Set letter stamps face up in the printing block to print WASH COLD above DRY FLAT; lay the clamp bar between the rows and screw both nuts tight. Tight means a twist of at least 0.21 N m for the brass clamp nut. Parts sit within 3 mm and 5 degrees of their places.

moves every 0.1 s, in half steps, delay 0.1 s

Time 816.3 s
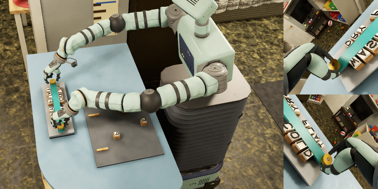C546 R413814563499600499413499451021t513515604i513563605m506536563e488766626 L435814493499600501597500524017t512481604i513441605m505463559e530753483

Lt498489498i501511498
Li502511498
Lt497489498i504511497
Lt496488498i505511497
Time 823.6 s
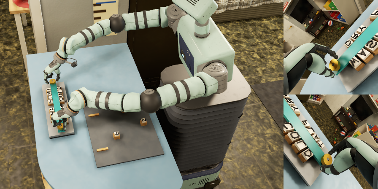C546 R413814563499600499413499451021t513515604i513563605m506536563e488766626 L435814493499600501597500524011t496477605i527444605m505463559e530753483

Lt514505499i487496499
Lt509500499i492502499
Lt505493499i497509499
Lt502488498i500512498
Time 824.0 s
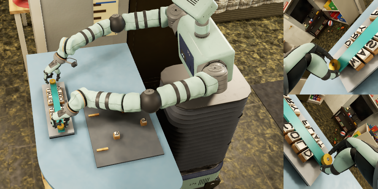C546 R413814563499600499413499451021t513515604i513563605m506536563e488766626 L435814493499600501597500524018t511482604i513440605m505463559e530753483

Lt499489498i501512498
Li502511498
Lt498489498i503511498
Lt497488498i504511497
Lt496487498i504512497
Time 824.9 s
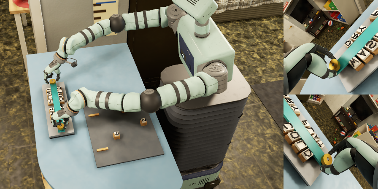C546 R413814563499600499413499451021t513515604i513563605m506536563e488766626 L435814493499600501597500524011t503477604i521444605m505463559e530753483

Lt496497500i503504500
Lt496500500i504500500
Lt495502500i503499500
Lt499505500i500496499
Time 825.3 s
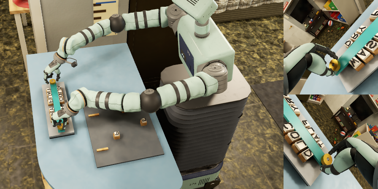C546 R413814563499600499413499451021t513515604i513563605m506536563e488766626 L435814493499600501597500524006t497473604i527447606m505463559e530753483

Lt506508500i494493500
Lt513508500i488492500
Lt515507500i486494500
Lt511502499i489499499
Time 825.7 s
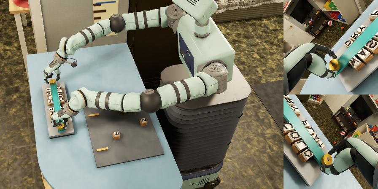C546 R413814563499600499413499451021t513515604i513563605m506536563e488766626 L435814493499600501597500524015t501480605i523441605m505463559e530753483

Lt507495499i495506499
Lt503489498i499511498
Lt502488498i501512498
Lt499489498
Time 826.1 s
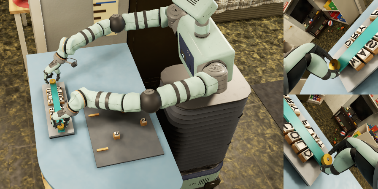C546 R413814563499600499413499451021t513515604i513563605m506536563e488766626 L435814493499600501597500524016t512480604i513442605m505463559e530753483

Lt498489498i503511498
Lt497489498i504511498
Lt496488498i505512497
Lt496487498i504512497
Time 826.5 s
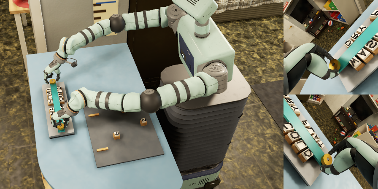C546 R413814563499600499413499451021t513515604i513563605m506536563e488766626 L435814493499600501597500524014t509479604i516442605m505463559e530753483

Lt497486498i504513497
Lt498486498i503513497
Lt499486499i501513497
Lt501487499i499513497
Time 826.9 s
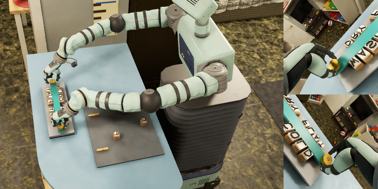C546 R413814563499600499413499451021t513515604i513563605m506536563e488766626 L435814493499600501597500524009t501475604i524446605m505463559e530753483

Lt496499500i503501500
Lt495502500i504499500
Lt497503500i502497500
Lt503506500i497494500
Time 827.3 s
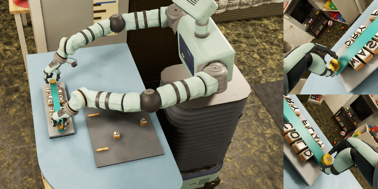C546 R413814563499600499413499451021t513515604i513563605m506536563e488766626 L435814493499600501597500524008t495475604i528447605m505463559e530753483

Lt511508500i490492500
Lt515508500i485493500
Lt513504500i487497500
Lt508498499i493503499
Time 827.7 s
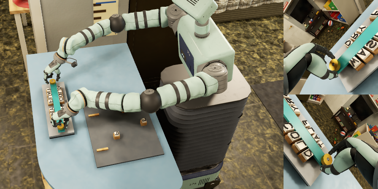C546 R413814563499600499413499451021t513515604i513563605m506536563e488766626 L435814493499600501597500524019t506482605i517439605m505463559e530753483

Lt504491498i498510498
Lt502488498i500512498
Lt499489498i501511498
Li502511498
Lt498489498i504511498
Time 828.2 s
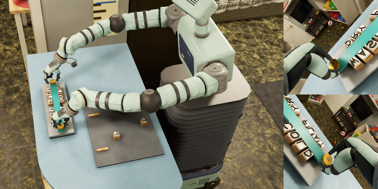C546 R413814563499600499413499451021t513515604i513563605m506536563e488766626 L435814493499600501597500524015t511480604i512442605m505463559e530753483

Lt497488498i505511497
Lt496487498i505512497
Lt496486498i504513497
Lt497486498i503513497
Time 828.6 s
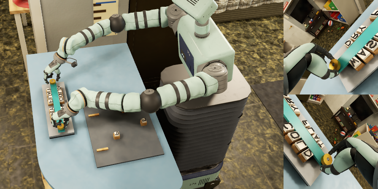C546 R413814563499600499413499451021t513515604i513563605m506536563e488766626 L435814493499600501597501524013t507479604i518443605m505463559e530753483

Lt499486498i502513497
Lt500486499i500513497
Lt496497500i503503500
Lt495501500i504500500
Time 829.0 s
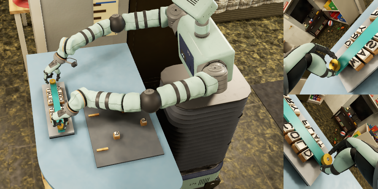C546 R413814563499600499413499451021t513515604i513563605m506536563e488766626 L435814493499600501597500524007t499474604i525447605m505463559e530753483

Li503498500
Lt500506500i499496500
Lt508508500i493493500
Lt514508500i487492500
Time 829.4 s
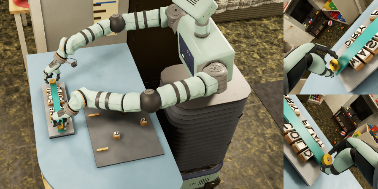C546 R413814563499600499413499451021t513515604i513563605m506536563e488766626 L435814493499600501597500524009t495475604i528446605m505463559e530753483

Lt515507500i486494500
Lt510501499i490500499
Lt505494499i496507499
Lt502488498i500512498
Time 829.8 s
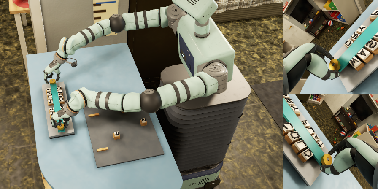C546 R413814563499600499413499451021t513515604i513563605m506536563e488766626 L435814493499600501597500524020t510483604i514438605m505463559e530753483

Lt499488498i501512498
Li502511498
Lt498489498i503511498
Lt497489498i504511497
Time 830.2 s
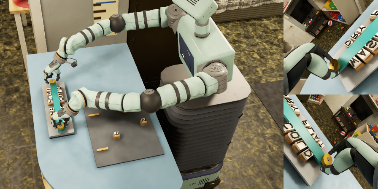C546 R413814563499600499413499451021t513515604i513563605m506536563e488766626 L435814493499600501597500524015t511480604i513442605m505463559e530753483

Lt496488498i504512497
Lt496487498i504512497
Lt497486498i504513497
Lt498485499i503513497
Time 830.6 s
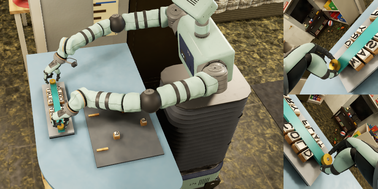C546 R413814563499600499413499451021t513515604i513563605m506536563e488766626 L435814493499600501597500524013t506478604i518443605m505463559e530753483

Lt500486499i501513497
Lt496496500i503504500
Lt496500500i504501500
Lt495502500i504499500
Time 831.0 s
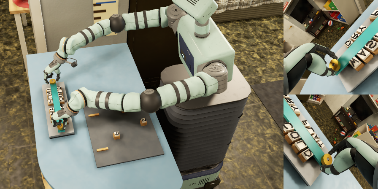C546 R413814563499600499413499451021t513515604i513563605m506536563e488766626 L435814493499600501597500524006t499473604i526447605m505463559e530753483

L504498501t498504500i501497500
Lt504507500i495494500
Lt512508500i489492500
Lt515508500i485493500
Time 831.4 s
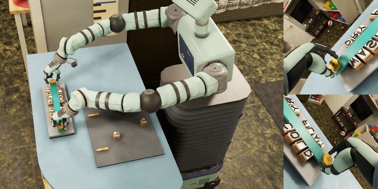C546 R413814563499600499413499451021t513515604i513563605m506536563e488766626 L435814493499600501597500524011t496477604i528444606m505463559e530753483

Lt513503499i489498499
Lt508497499i494505499
Lt503490498i498511498
Lt501488498i500512498
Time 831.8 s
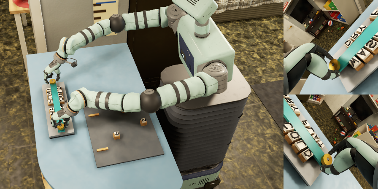C546 R413814563499600499413499451021t513515604i513563605m506536563e488766626 L435814493499600501597500524018t511482604i513440605m505463559e530753483

Lt498489498i501511498
Lt498489498i503511498
Lt497489498i504511498
Lt497488498i505511497
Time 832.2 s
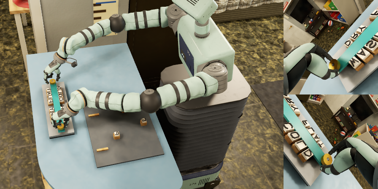C546 R413814563499600499413499451021t513515604i513563605m506536563e488766626 L435814493499600501597500524015t510480604i514442605m505463559e530753483

Lt496487498i504512497
Lt497486498i504513497
Lt498486498i503513497
Lt499485498i502513497
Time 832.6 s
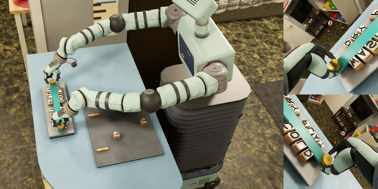C546 R413814563499600499413499451021t513515604i513563605m506536563e488766626 L435814493499600501597500524011t503477604i521444605m505463559e530753483

Lt501486499i500513497
Lt496498500i503502500
Lt495501500i504499500
Lt496503500i502497500
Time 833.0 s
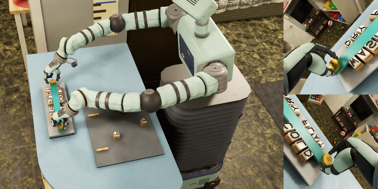C546 R413814563499600499413499451021t513515604i513563605m506536563e488766626 L435814493499600501597500524006t497474604i527448605m505463559e530753483

Lt502505500i498495500
Lt509508500i491492500
Lt515508500i486492500
Lt514505500i487496500
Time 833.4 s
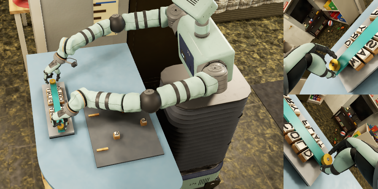C546 R413814562499600499413499451021t513515604i513563605m506536563e488766626 L435814493499600501597500524015t500479605i524441605m505463559e530753483

Lt509499499i491502499
Lt505492499i497509499
Lt502488498i500512498
Lt499489498i501511498
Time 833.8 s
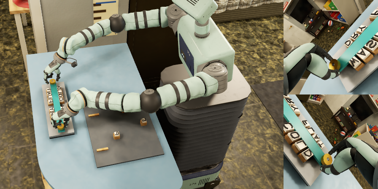C546 R413814563499600499413499451021t513515604i513563605m506536563e488766626 L435814493499600501597500524016t511480604i513442605m505463559e530753483

Li502511498
Lt498489498i503511498
Lt497488498i504511498
Lt496487498i505512497
Lt496486498i505512497
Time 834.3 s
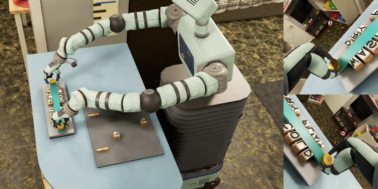C546 R413814563499600499413499451021t513515604i513563605m506536563e488766626 L435814493499600501597500524015t510480604i514442606m505463559e530753483

Lt497486498i504513497
Lt499486498i502513497
Lt500486499i500513497
Lt497497500i503503500
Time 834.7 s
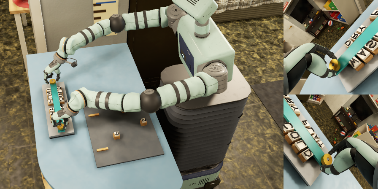C546 R413814563499600499413499451021t513515604i513563605m506536563e488766626 L435814493499600501597500524009t501476604i524446606m505463559e530753483

Lt495500500i504500500
Lt496502500i504499500
Lt499504500i500497500
Lt506507500i494493500
